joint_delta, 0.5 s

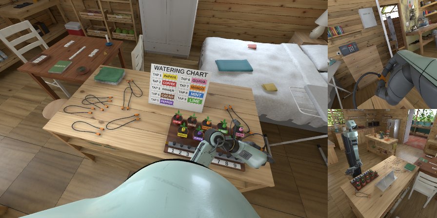R joints 23 -1 122 -63 -84 114, 428 -375 1018, 49 -68 -55, -72 -67 19, 2, tips 24 40 129, 24 68 131, 8 54 76, -13 52 67. Torso joints 655. Base. Camera 102 18 1628, 59 15 -79, 25 -97 0

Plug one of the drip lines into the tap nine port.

R487406510573607645498t502508497i501493496m500500500r500500500 B500500500
